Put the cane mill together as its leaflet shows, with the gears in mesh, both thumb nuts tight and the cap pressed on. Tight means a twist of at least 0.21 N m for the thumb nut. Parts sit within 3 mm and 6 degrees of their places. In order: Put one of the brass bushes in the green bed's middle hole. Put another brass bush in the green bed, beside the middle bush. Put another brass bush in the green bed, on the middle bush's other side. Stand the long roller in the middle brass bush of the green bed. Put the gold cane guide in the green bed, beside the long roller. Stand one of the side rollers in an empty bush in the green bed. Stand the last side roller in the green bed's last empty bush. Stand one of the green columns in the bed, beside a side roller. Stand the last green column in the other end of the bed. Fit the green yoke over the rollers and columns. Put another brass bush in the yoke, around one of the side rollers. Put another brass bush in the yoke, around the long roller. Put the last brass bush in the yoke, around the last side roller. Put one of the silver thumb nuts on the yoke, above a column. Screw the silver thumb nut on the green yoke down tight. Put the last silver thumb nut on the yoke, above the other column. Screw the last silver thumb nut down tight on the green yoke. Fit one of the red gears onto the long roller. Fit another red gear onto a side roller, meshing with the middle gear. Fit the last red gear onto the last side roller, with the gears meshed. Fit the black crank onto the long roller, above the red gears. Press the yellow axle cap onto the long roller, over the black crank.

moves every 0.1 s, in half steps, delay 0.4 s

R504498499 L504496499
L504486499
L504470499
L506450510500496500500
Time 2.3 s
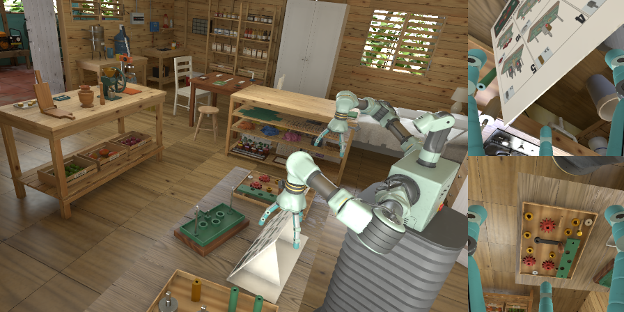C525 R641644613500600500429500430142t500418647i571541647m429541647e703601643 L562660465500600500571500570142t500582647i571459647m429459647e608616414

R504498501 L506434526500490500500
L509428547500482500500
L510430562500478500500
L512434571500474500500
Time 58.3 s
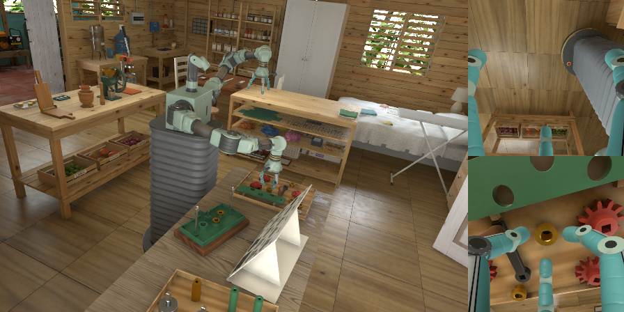C525 R574713623500600500465500594046t500469647i527516647m473515646e511643593 L559622784500600500515500401142t500582647i571459647m429459647e504585823

hold
hold
Rt500504500i496497500m503498500
Rt500505500i495497500m504498500
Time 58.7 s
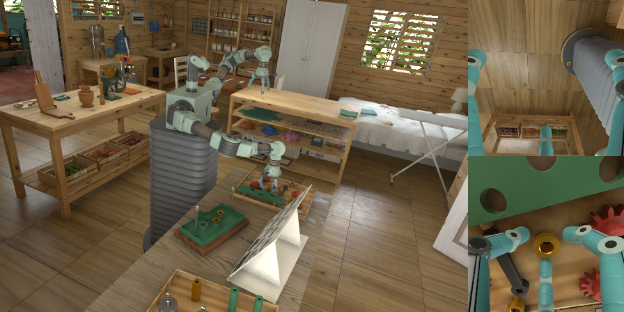C525 R574718624500600500465500594046t500469647i527516647m473515646e511647593 L559622784500600500515500401142t500582647i571459647m429459647e504585823

Rt500505500i495497500
Rt500505500i495497500m504498500
Rt500505500i495497500m504498500
Rt500505500i495497500m504498500
Rt500501500i498499499m501500500
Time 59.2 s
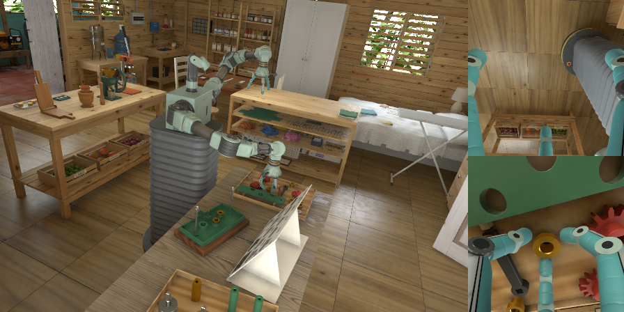C525 R574718624500600500465500594038t500473647i523514647m476514646e511647593 L559622784500600500515500401142t500582647i571459647m429459647e504585823

Rt500506497i491495495m508496496
Rt500512494i483490491m515491492
Rt500516492i479488488m521488489
Rm520489490
hold
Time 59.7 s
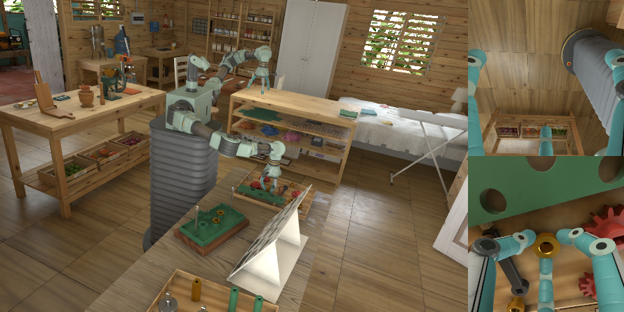C525 R573718624500600500465500594031t500477647i520512648m478512647e511647593 L559622784500600500515500401142t500582647i571459647m429459647e504585823

R498494500t500514494i479490489
R498478500
R496456499
R488428505500498500500
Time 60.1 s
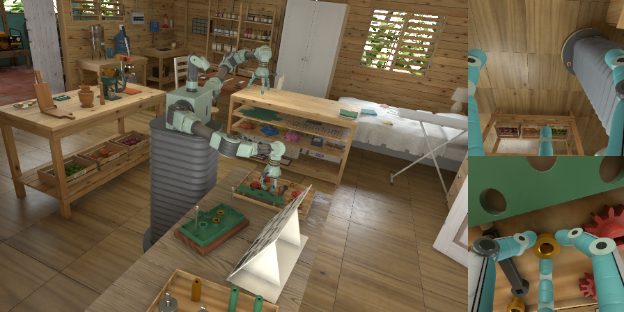C525 R574718624500600500465500594028t500479645i519510646m480512646e511647593 L559622784499600500515500401142t500582647i571459647m429459647e504585823

R478404513500496500500
R465378525500492500500
R456362529500490500500
R453360532500490500500
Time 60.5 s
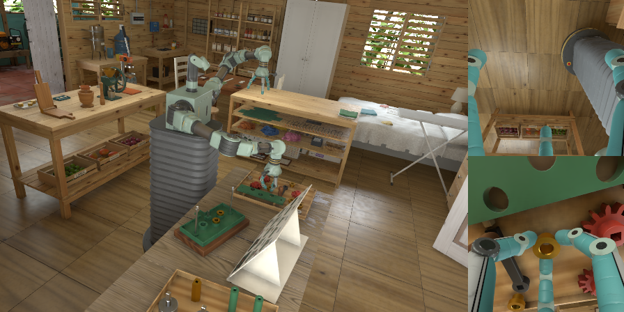C525 R574715624500600500465500594028t500479646i519510646m480512646e511645593 L559622784499600500515500401142t500582647i571459647m429459647e504585823

R454372528500490500500
R464400522501492502500
R476430513501494502500
R488462507i479491489m520488489
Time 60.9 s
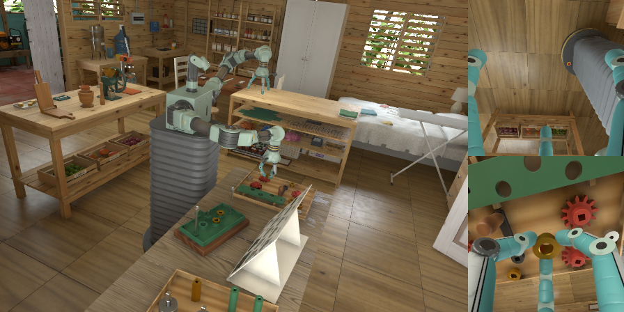C525 R568693628501600499460501592028t500479646i519510646m480512646e508629589 L559622784499600500515500401142t500582647i571459647m429459647e504585823

R494482501500498500500
hold
R496498499
hold
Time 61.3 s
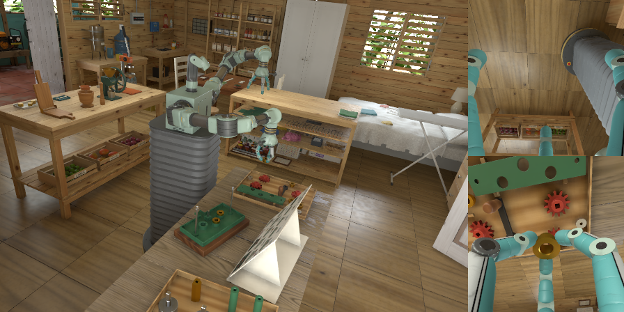C525 R562677632500600500456500590028t500480646i519510646m480512646e506621589 L558622784500600500515500401142t500582647i571459647m429459647e504585823

hold
hold
B499499500
B498496502
B496491505
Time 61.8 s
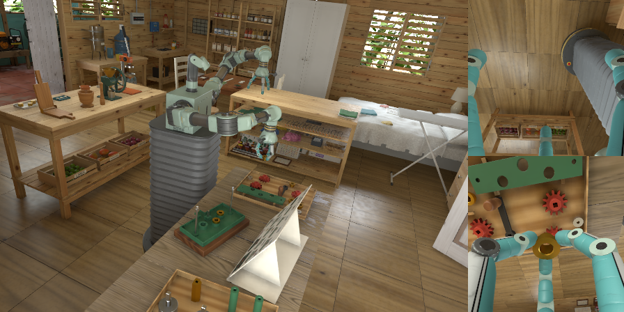C525 R562675632500600500456500590028t500480646i519511646m479511646e506619589 L559622784500600500515500401142t500582647i571459647m429459647e504585823

Ri479491489m521490489 B493486508
B490481510
B488476512
B485471514
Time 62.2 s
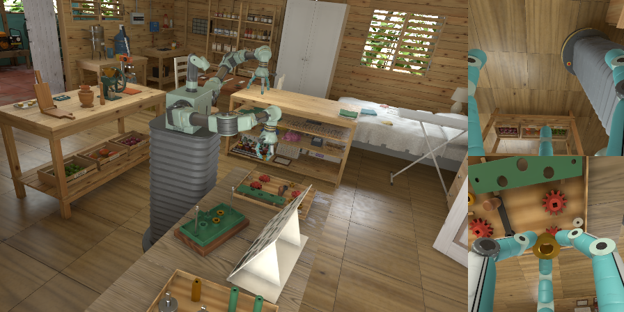C525 R562675632500600499455500589028t500480646i519511646m479511646e506619589 L558623784499600500515500401142t500582647i571459647m429459647e503585822

B483467517
B481463519
B480458522
B477454524
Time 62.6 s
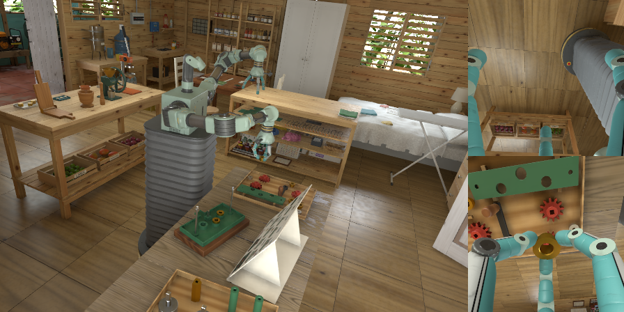C525 R556675628500600500452500588028t500480646i519511646m480512646e502619582 L547622779500600500518500402142t500582647i571459647m429459647e490585816

B476451526
B474447527
B473444529
B471441530
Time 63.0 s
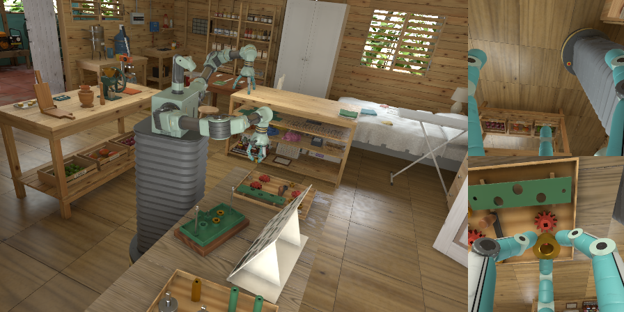C525 R549675623500600499448500585028t500480646i519511646m480512646e498619575 L532622773499600500524500403142t500582647i571459647m429459647e476585808

B470438531
Rt500513494i478492489m521489489 B468436533
B468434534
B467432535
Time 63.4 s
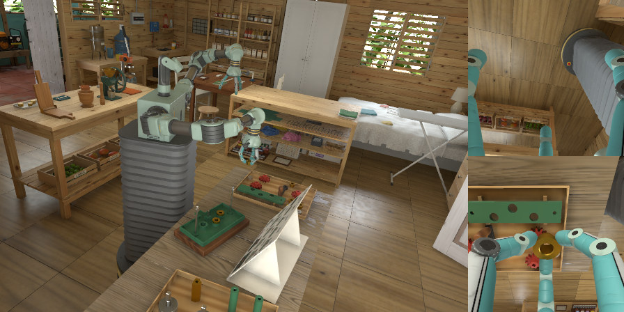C525 R538675613500600500441500581028t500480646i519511646m480512646e491619562 L509622761500600500531500405142t500582647i571459647m429459647e452585793

B467431535
B466430536
B466429536
B466429537
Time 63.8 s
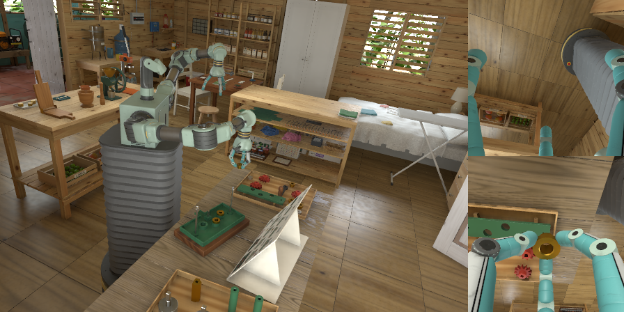C525 R526675600500600500434500575028t500480645i518512646m479512646e484619546 L483622745500600500540500408142t500582647i571459647m429459647e423585771

B466429536
B466430536
B467431536
B467432535
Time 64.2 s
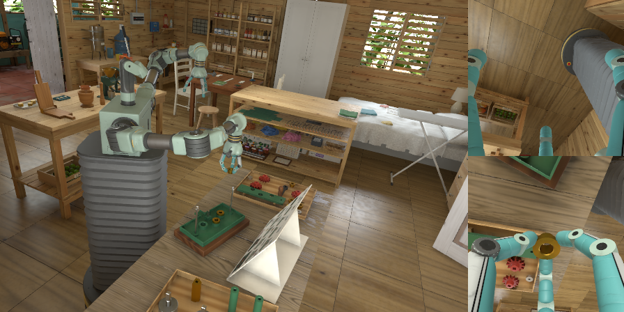C525 R515675585500600500426500567028t500480645i518512646m479512646e479619527 L457622725500600500549500413142t500582647i571459647m429459647e395585745

B468433534
B469435533
B470438532
Rm522490489 B470441531
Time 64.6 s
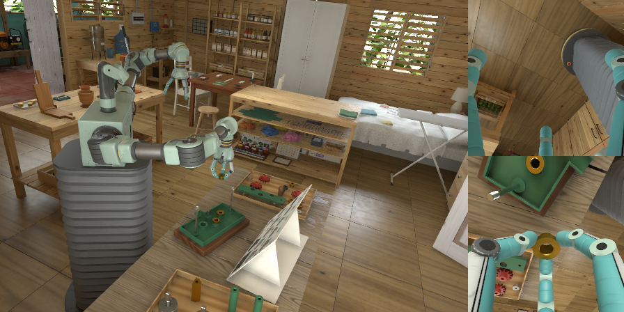C525 R505675569500600500420500559028t500480645i518512646m479512646e476619508 L432622702500600500558500419142t500582647i571459647m429459647e369585716

B472443529
B474446528
B475450526
R500498498 B477454524
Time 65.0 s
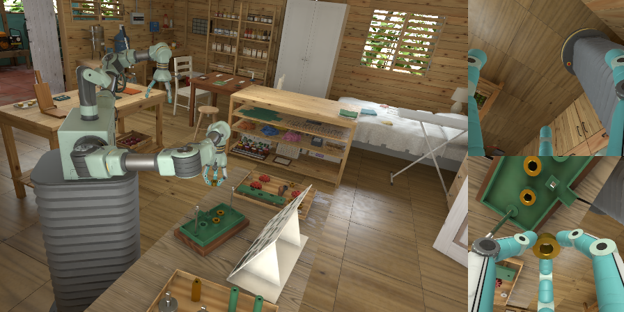C525 R497675552500600500414500551028t500480645i518512646m479512646e474619486 L411622676500600500566500425142t500582647i571459647m429459647e344585679

B479457522
B481461520
B483466518
B485471515
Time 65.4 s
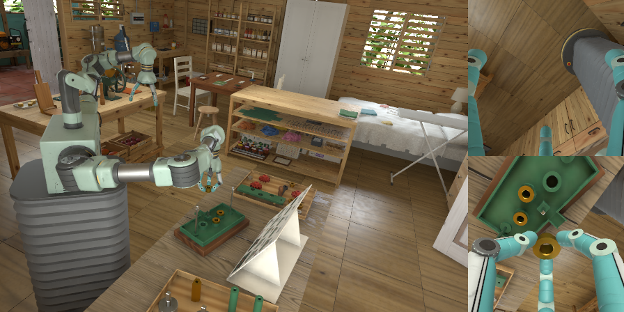C525 R493675540500600500411500545028t500480645i518512646m480512646e474619474 L398622659500600500571500430142t500582647i571459647m429459647e333585660

B487475513
B490480510
B492485508
B495490505
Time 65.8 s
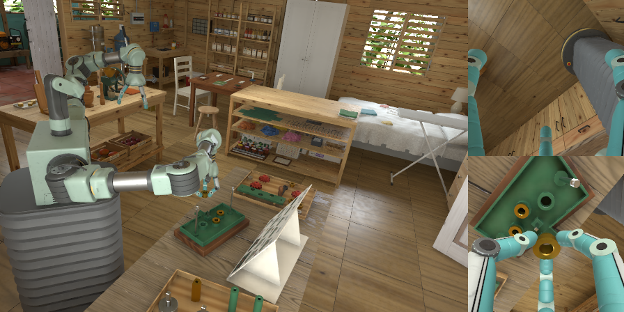C525 R490675531500600500408500540028t500480645i518512646m480512646e475619463 L389622643500600500575500434142t500582647i571459647m429459647e323585640

B497494503
Ri479490489m522490488
hold
hold
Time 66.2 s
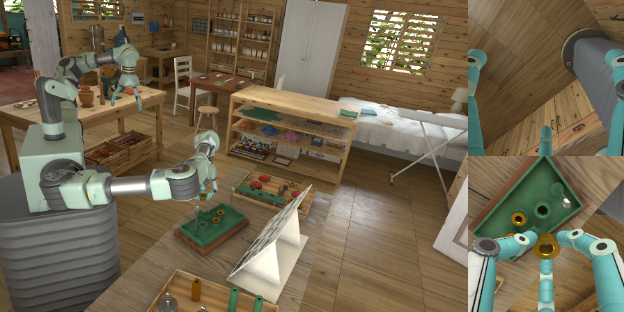C525 R489675526500600500407500537028t500480645i518512646m480512646e476619457 L385622636500600500577500436142t500582647i571459647m429459647e318585629

hold
hold
hold
hold
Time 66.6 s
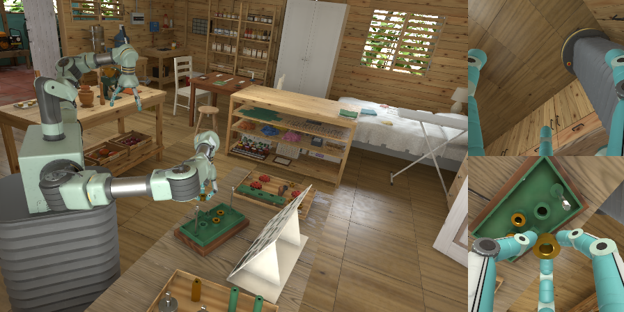C525 R488675525500600500407500537028t500480645i519511646m480512646e476619456 L384622635500600500577500436142t500582647i571459647m429459647e318585627

hold
hold
hold
hold
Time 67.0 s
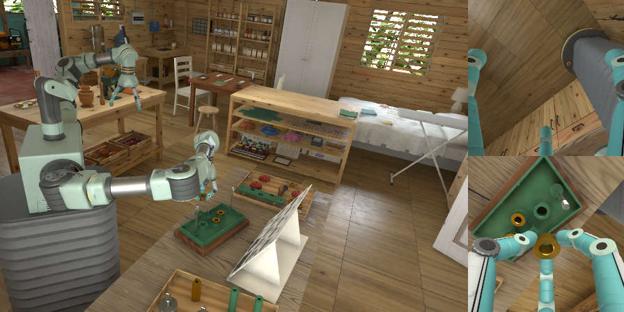C525 R488675525500600500407500537028t500480645i519511646m480512646e476619456 L384622635500600500577500436142t500582647i571459647m429459647e317585627

R499500498
R500512498
R502530500
R503558505
R504582509
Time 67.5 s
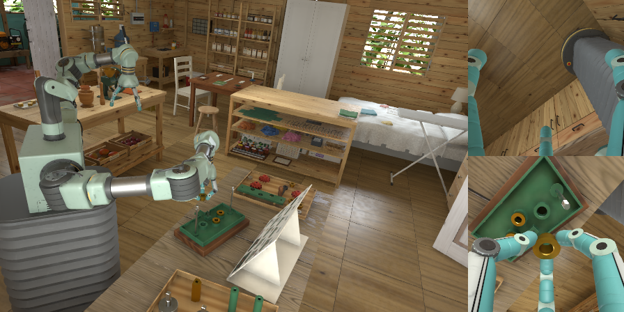C525 R488675526500600500407500537028t500480645i519511646m480512646e476619456 L384622635500600500577500436142t500582647i571459647m429459647e317585627

R505596512
R506594510500498500500
R503576505
R500554500
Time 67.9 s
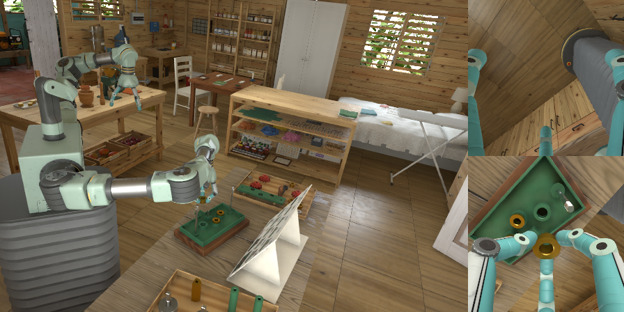C525 R489680526500600500407500537028t500480645i519511646m480512646e476623457 L384622635500600500577500436142t500582647i571459647m429459647e317585627

R499528498
R499510496
Rt499512495i478492489m521488489
hold
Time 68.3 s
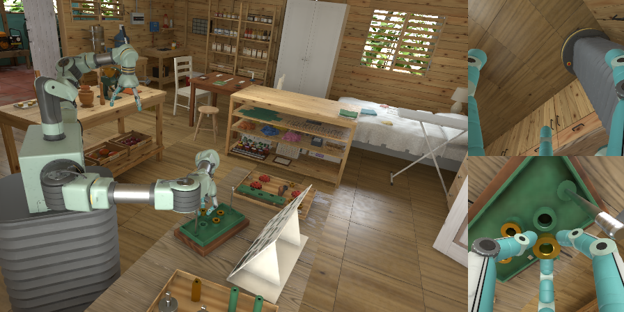C525 R490697528500600499407500536028t500480645i519511646m480513646e477633459 L384622635500600500577500436142t500582647i571459647m429459647e317585627

hold
R501504494
R503510488
R504516484
